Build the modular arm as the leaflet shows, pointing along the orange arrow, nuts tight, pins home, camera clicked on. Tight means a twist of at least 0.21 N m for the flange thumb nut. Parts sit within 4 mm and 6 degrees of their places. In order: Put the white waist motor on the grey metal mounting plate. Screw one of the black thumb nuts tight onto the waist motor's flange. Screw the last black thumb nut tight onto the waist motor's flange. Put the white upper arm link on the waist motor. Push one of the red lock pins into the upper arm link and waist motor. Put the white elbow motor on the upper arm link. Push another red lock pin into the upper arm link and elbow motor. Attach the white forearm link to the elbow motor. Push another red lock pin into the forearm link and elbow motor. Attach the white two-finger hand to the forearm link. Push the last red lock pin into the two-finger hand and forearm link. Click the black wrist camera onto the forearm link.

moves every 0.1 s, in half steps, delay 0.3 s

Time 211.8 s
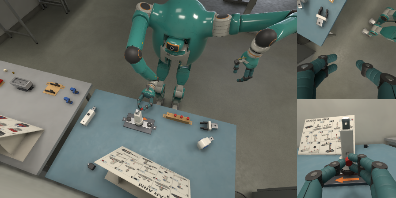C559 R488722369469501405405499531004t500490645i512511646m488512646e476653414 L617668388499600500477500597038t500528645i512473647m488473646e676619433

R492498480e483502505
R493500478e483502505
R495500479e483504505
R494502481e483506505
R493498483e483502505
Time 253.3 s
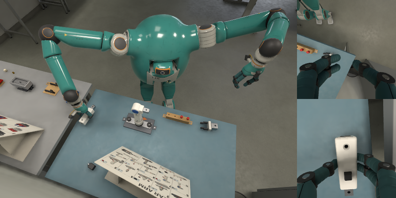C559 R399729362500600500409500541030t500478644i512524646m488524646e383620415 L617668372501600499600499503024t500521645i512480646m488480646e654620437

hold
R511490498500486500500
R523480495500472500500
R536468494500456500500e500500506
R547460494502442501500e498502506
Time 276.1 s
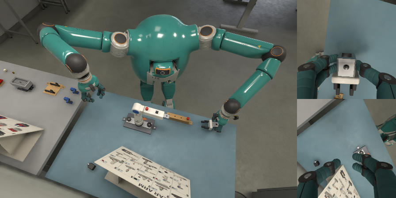C559 R432668356500600501572499569024t500479645i512520647m488520647e384617411 L599730343500600499487499401030t500523644i512477646m488477646e644633390

hold
hold
hold
L492496497500514500500
L482490498500528500500
L469482497500544500500
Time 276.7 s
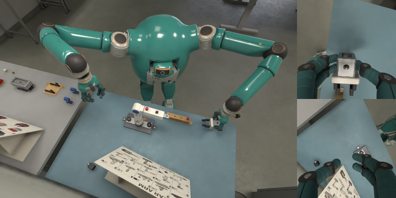C559 R433668356500600501572499569024t500479645i512520647m488520647e384617411 L599727343500600499487499401030t500523644i512477646m488477646e644632391

L459476496500558500500
L453472494499570502500e482488479
L447470494499578502500e477486475
R500500500498500499500 L445470493499580502500e474490472
R500500500 L445470493499580502500e472490471
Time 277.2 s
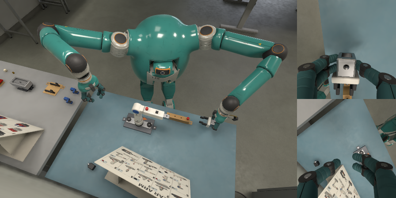C559 R433668356500600501572499569024t500479645i512520647m488520647e384617411 L591723342500600499452499413030t500523644i512477646m488477646e641630387

L446470496500580500500
L445466493499582502500
L447470494499582502500
L447470494499580502500
L447470494499580502500e467488473
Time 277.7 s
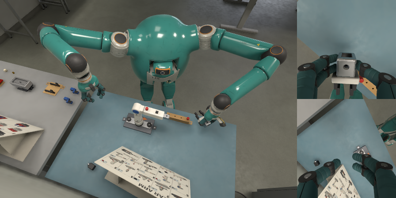C559 R433668356500600500572500569024t500479645i512520647m488520647e384617412 L577715341499600499405498469030t500523644i512477646m488477646e634628380

L445470493499580502500
L446468491497580501500
L447470494497582501500
L447470494497582501500
L447468494497580501500e458492474
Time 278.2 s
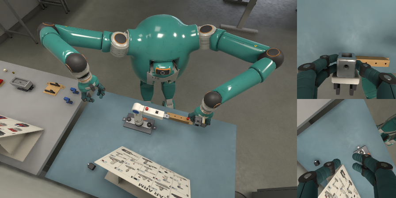C559 R433668356500600501572500569024t500479645i512520647m488520647e384617412 L562707338497600500410497543030t500523644i512477646m488477646e626626373

L445468493497582501500e458488476
L446470491498582499500
L448468492498580499500
L450470492497578501500
L453474496497570501500
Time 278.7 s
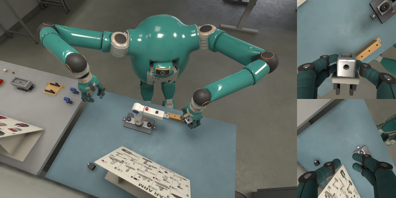C559 R433668356500600501572500569024t500479645i512520647m488520647e384617412 L547698336496600500464499593030t500523644i512477646m488477646e615624366

L456480497499556502500
L461486501500534500500e466492488
L466492505498516499500
L479496505498506499500i500524491
hold
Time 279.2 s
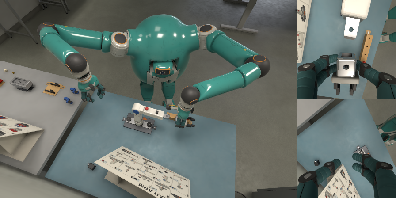C559 R433668356500600501572500569024t500479645i512520647m488520647e384617412 L534692335495600501525500597029t500523644i512477646m488477646e605624361

hold
hold
L495498502
L490498505
L490498505
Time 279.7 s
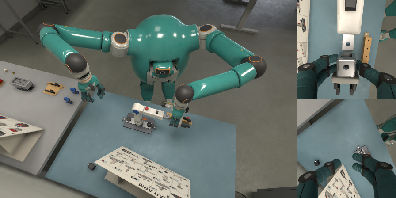C559 R433668356500600501572500569024t500479645i512520647m488520647e384617412 L531691336496600500529501596029t500523644i512477646m488477646e603623361

L492500504
L492500504
L490498503
L488498504
L483498505
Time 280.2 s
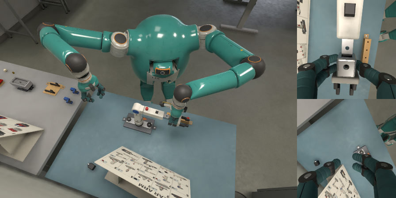C559 R433668356500600501572500569024t500479645i512520647m488520647e384617412 L529691337496600500529501596029t500523644i512477646m488477646e601623360

L481498506
L480498508
L480498508
L481498506
L486498503
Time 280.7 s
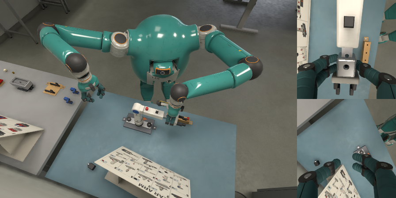C559 R433668356500600501572500569024t500479645i512520647m488520647e384617412 L525691338496600500529501596029t500523644i512477646m488477646e598623359

L490498503
hold
hold
hold
Lt500485495i500513496m500513496
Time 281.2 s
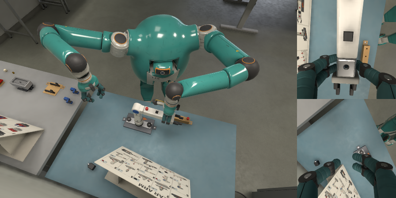C559 R433668356500600501572500569024t500479645i512520647m488520647e384617412 L521690339496600500529501596029t500523644i512477646m488477646e595623358

L500502500t500501500i500501500m500501500
Lt500501500i500499500m500499500
Lt500502500i500497500m500497500
L497500501t500502500i500496500m500496500
Lt500508500i500492500m500492500
Lt500508500i500492500m500492500
Li500494500m500494500
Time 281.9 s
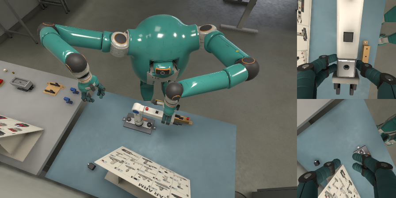C559 R433668356500600501572500569024t500479645i512520647m488520647e384617412 L521691339496600500529501596036t500526645i512474646m488474647e595623358

Lt500503501
Lm500499500
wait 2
L500494500
L502486501
L504474501
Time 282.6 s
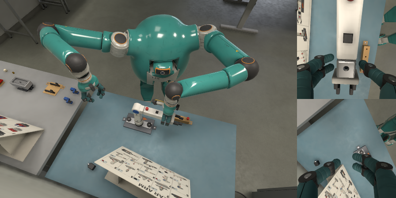C559 R433668356500600501572500569024t500479645i512520647m488520647e384617412 L521691339496600500529501596051t500535646i512466646m488466647e595623358

L504462506
L513460522
L531468549e539472521
L546484572e554476526
L556500580501500498500e558484527
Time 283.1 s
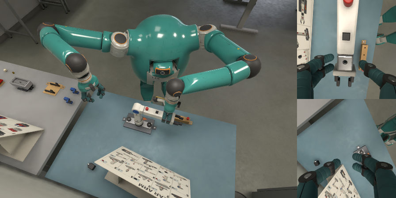C559 R432668356500600501572500569024t500479645i512520647m488520647e384617412 L522683341496600500529501596051t500535646i512466646m488466647e597619360

L562524571e559500525
L566546552501500496500
L565564526
L561578501
L556584486
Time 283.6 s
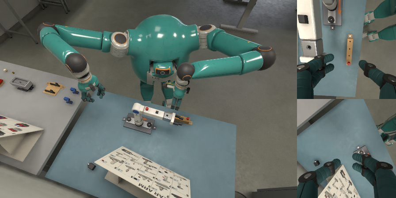C559 R433668356500600500572500569024t500479645i512520647m488520647e384617412 L537686359497600500529501596051t500535646i512466646m488466647e613617367

L554586481501500498500e536542513
L552584480501502496500
L548578479
L536568483
L523552489
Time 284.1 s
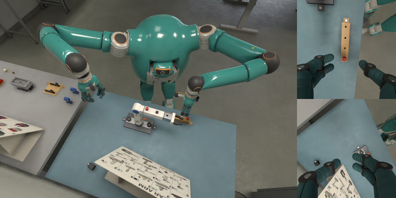C559 R433667356500600500572500569024t500479645i512520647m488520647e384617412 L552708357499600501530500595051t500535646i512466646m488466647e624629371

L510532495
L503514499
hold
hold
hold
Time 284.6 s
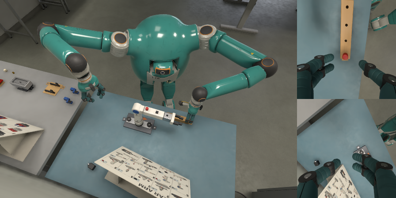C559 R433668356500600501572500569024t500479645i512520647m488520647e384617412 L558720355499600501530499595051t500535646i512466646m488466647e627636372

L500512500498498499500t500491500i500508500m500508500
L500524500t500488500i500512500m500512500
L500530500t500489500i500512500m500512500
L501528498t500492498i500506499m500506499
L500524500t500497500i500502500m500502500
L500516500t500492498i500505499m500505499
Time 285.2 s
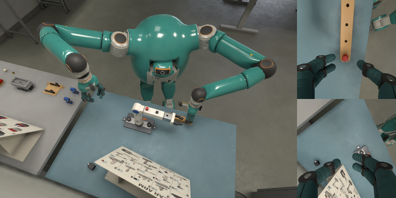C559 R433668356500600501572500569024t500479645i512520647m488520647e384617412 L558723355499600500529500596035t500526646i512474647m488474647e626638371

L500508500t500485495i500512497m500512497
Lt500498500i500502500m500502500
L500500500t500507502i500497501m500497501
Lt500511503i500494502
Lt500499501i500502501m500502501
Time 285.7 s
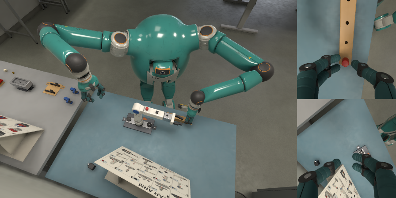C559 R433668356500600501572500569024t500479645i512520647m488520647e384617412 L558728355499600500529500596011t500513643i512484645m488484645e626641370

Lt500496500
hold
Lt500496500i500505500m500505500
Lt500496500i500505500m500505500
Lt500496500i500505500m500505500
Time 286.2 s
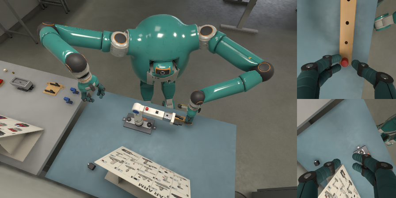C559 R433668356500600501572500569024t500479645i512520647m488520647e384617412 L558728355499600500529500596017t500517645i512483647m488483647e626641370

Lt500496500i500505500m500505500
Lt500501500i500505500m500505500
Lt500498499i500502499m500502499
Lt500494497i500504498m500504498
Lt500489495i500506497m500506497
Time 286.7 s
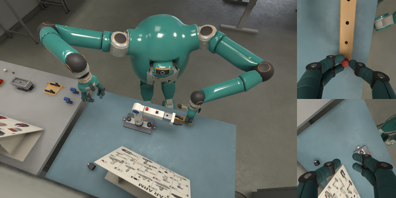C559 R433668356500600501572500569024t500479645i512520647m488520647e384617412 L558728355499600500529500596007t500513646i512488647m488489647e626641370

Lt500489495
Lt500490496i500507497m500507497
hold
L500498500
L500486500i500508497
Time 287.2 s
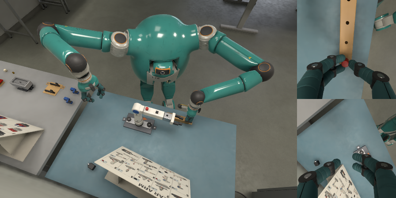C559 R433668356500600501572500569024t500479645i512520647m488520647e384617412 L558728355499600500529500596005t500512644i512490646m488490646e626641370

L500472500
L499466502
L499466502e499472502
L500462500
L502462501
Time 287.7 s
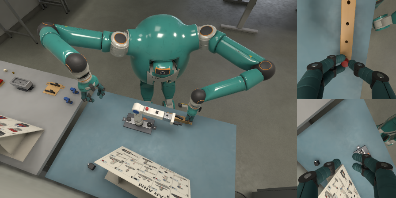C559 R433668356500600501572500569024t500479645i512520647m488520647e384617412 L558723355499600500529500596004t500511644i512490646m488490646e627638371

L500474500
hold
L500500500501500498500
hold
hold
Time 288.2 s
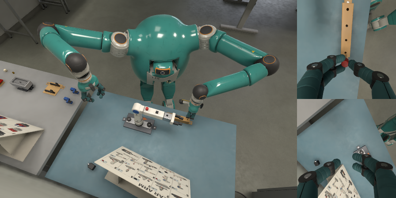C559 R433668356500600500572500569024t500479645i512520647m488520647e384617412 L558716355499600500529500596004t500511644i512490646m488490646e627633372

L489486502500496500500
L475470506499492502500
L458452510499486502500
L448440513499482502500
L441430517501480503500
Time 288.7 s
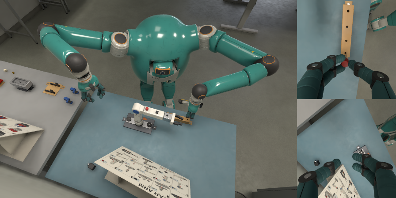C559 R433668356500600501572500569024t500479645i512520647m488520647e384617412 L556713355500600500527500596004t500511644i512490646m488490646e625631371

L437426516501478504500
L436422507501478504500e454454486
L440422495501478504500e451454489
L445422476501478503500e455460490
L449424458501476503500e454462492
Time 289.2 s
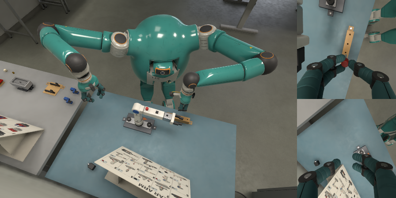C559 R433668356500600501572500569024t500479645i512520647m488520647e384617412 L540694358497600500508501600004t500511644i512490646m488490646e615622366

L454428445501476504500
L460432441501478504500
L465442443501482503500
L471454449499484502500
L482484468499490502500
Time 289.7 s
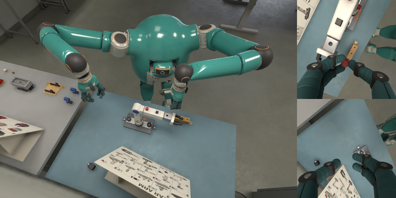C559 R433668356500600501572500569024t500479645i512520647m488520647e384617412 L527674347494600500486499599004t500511644i512490646m488490646e603613364

L490510486499494502500
L496516494
hold
hold
hold
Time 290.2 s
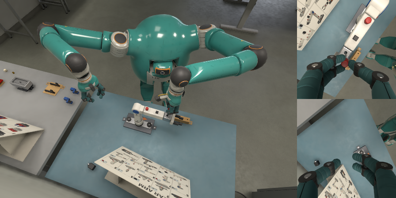C559 R433668356500600501572500569024t500479645i512520647m488520647e384617412 L522670339493600499477499597004t500511644i512490646m488490646e598612363

L502504501
L502510501498500499500
L500512500
L500510500497500501500
L500508500
L500508500
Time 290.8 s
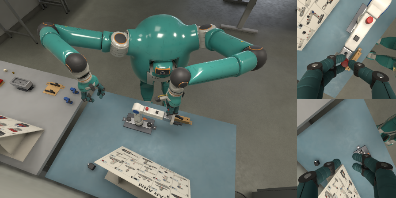C559 R433668356500600501572500569024t500479645i512520647m488520647e384617412 L522672339493600498478500597004t500511644i512490646m488490646e598613362

L498508499
L498508499
L500512500
L499518502
L497520501
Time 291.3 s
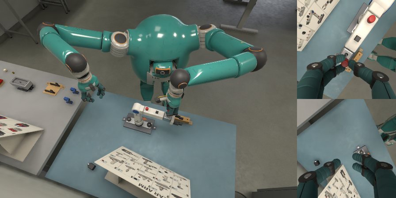C559 R433668356500600501572500569024t500479645i512520647m488520647e384617412 L522674339492600497478501597004t500511644i512490646m488490646e598614362

L497520501
L498520499
L500520500
L499520502t500492497i500509496
L497520501e494502498
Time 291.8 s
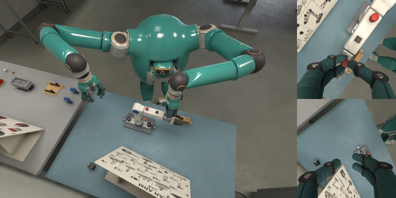C559 R433668356500600501572500569024t500479645i512520647m488520647e384617412 L521679339492600498478501597004t500511644i512490646m488490646e598616361

L498514499
L500508500
Lt500491496i500507497
hold
hold
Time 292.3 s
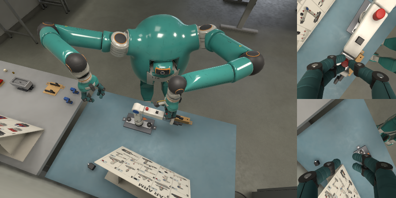C559 R433668356500600500572500569024t500479645i512520647m488520647e384617412 L521683340492600497478501597004t500511645i512490646m488491646e598617361

R497510486500498500500t500492500i500508500m500508500 Lt500493497i500506498m500505498
R494524470500496500500t500487500i500513500m500513500 Lt500500499i500499499m500499499
R489540454500494500500 Lt500507500i500493500m500492500
R486550440500494500500 Lt500510501i500491500m500490500
R485556431500492500500 L500490500t500510502i500491501m500490501
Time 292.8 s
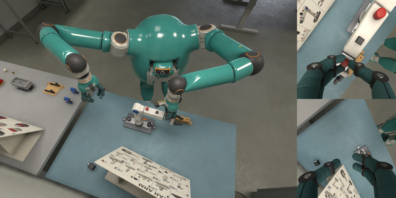C559 R432669354500600501572500570031t500475646i512523647m488523647e384618410 L521684340492600497478501597004t500511644i512490646m488490646e598618361

R485560424499492502500 L504480501t500506501i500495501m500494501
R484564422499492502500 L516472504t500502500m500498500
R482564421497490501500e513530445 L533470510
R483562424497490501500e517526447 L559472519501500498500t500499500
R484560422497490501500 L583478530
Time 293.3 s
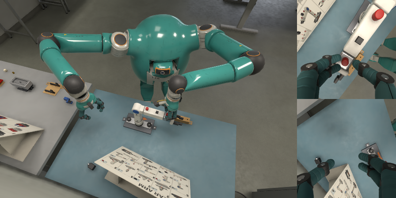C559 R428683337500600502567499574050t500466645i512533647m488533647e386625395 L522681340492600497478501597025t500522646i512480647m488480647e599616362

R484562422498492499500 L597484533501500498500
R484564422500492500500 L602490535503500497500e587492555
R482564421497490501500 L602492535
R482564421497490501500 L602490535
R482562421497492501500 L602488535501500496500
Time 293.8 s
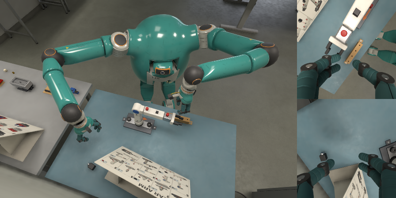C559 R424701316500600502560498580050t500466645i512533647m488533647e392635380 L542675346493600497477501597024t500521645i512480647m488480646e619613372

R485560424497492501500 L602490535
R483560428497492501500 L602492535503500497500e568504588
R484556437497492501500 L602490535503500497500e560502594
R488548455 L604490535e551504599
R494538475 L602490537501502496500
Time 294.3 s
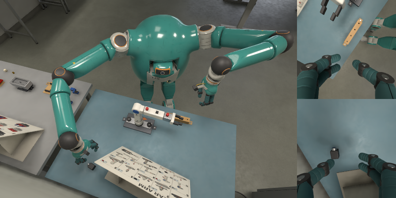C559 R420718295500600501553499585050t500466645i512533647m488533647e404648364 L569672356495600498477501597024t500521645i512480647m488480646e640614394

R498520489500498500500 L602490537
L602488535
L597492533501500496500
L587492531
L570492523
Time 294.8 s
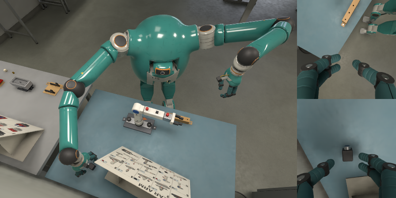C559 R418727286500600501550499587050t500466645i512533647m488533647e412654358 L597670366497600499478500598024t500521645i512480647m488480646e652617422

R500500500 L551494516
L526498509
hold
hold
hold
